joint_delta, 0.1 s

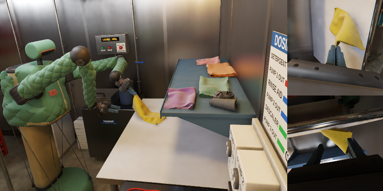R joints 120 1 -140 136 -164 92 146, 623 60 957, 95 19 -25, -21 98 -5, 69. L joints 95 53 -94 131 42 -70 -14, 740 144 1056, 77 -16 -61, -60 12 -79, 3. Torso joints 628. Base. Camera 1328 -1417 1646, -30 89 -34, 95 29 -8

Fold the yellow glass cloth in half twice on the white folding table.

R510464482496501516552500 L500500500500500500500503 B500500500
